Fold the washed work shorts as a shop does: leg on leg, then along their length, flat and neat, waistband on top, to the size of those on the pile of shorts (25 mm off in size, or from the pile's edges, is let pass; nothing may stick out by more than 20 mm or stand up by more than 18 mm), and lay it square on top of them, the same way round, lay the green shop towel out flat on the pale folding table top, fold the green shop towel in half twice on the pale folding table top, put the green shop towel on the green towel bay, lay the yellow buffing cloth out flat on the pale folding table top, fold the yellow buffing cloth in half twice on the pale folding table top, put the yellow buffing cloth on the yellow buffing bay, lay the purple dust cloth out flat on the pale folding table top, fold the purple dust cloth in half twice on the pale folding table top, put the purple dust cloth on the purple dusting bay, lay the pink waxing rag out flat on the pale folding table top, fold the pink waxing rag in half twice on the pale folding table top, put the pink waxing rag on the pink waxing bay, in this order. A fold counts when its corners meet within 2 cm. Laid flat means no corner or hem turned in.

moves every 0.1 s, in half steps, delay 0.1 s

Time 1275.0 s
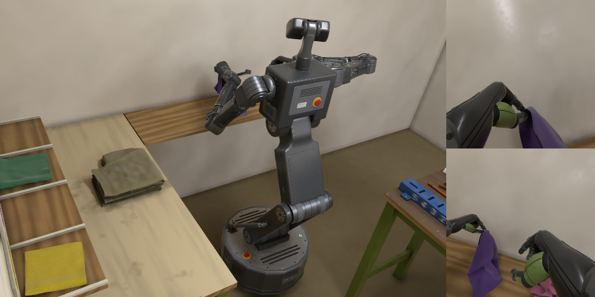C535 R586746794437577500455463581021t515521624i515572625m507544574r490540566l478539559e703710762 L518755799492567574546568443000t515462625i516447626m506455562r490457556l478458551e510770682

R501484510487492513500 L511424480500512497500
R499484507487494513500 L511426483501510496500
R497484506486496511500 L515426484501510496500e475468523
R497484506486496511500 L518424481500508497500
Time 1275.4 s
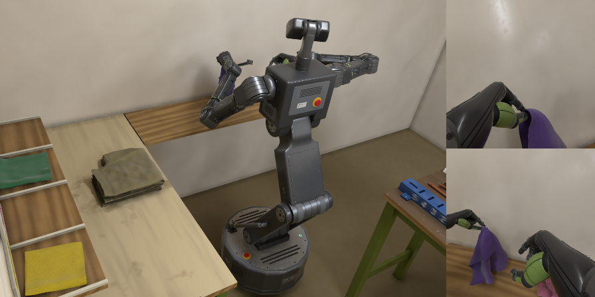C535 R587743797430570489454467582021t515521624i515572625m507544574r490540566l478539559e704709760 L521739796501567574543567439000t515462626i516447626m506455562r490457556l478458551e503764685

R494484503486494511500 L517422480500508497500
R493484504489494511500 L517422483501508496500
R490486504489496511500 L515422482501508496500
R490486501486496511500 L517422480500508497500e486456534
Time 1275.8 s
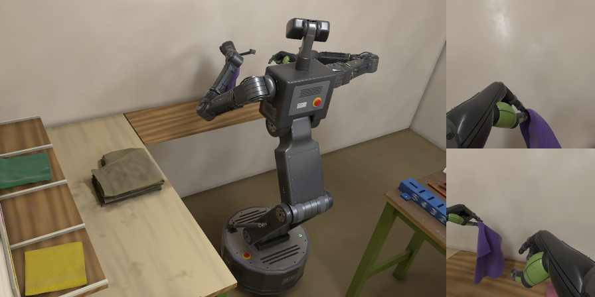C535 R586739798425562479453471584021t515521624i515572625m507544574r490540566l478539559e704708761 L525723792507567574541566437000t515462626i516447626m506455562r490457556l478458551e499757692

R490486501486496511500 L515424479500508497500
R489484500487496510500 L515428479500506497500
R487486499487496510500e492504511 L515436482500506497500
R486486497490496510500 L515440484500506497500
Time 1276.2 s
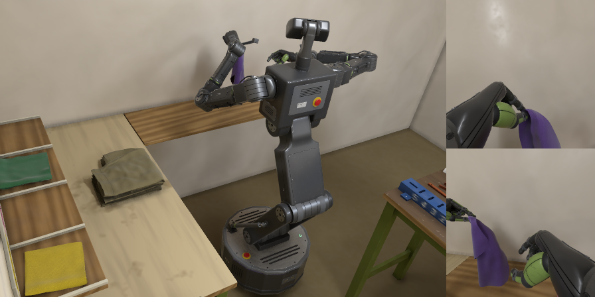C535 R583736799420552470453477585021t515521624i515572625m507544574r490540566l478539559e702708763 L530706788513567574538565435000t515462626i516447626m506455562r490457556l478458551e497746701

R489488497492498509500 L511452489500506497500
R490490496493498507500 L508462491
L504478493501502499500
hold
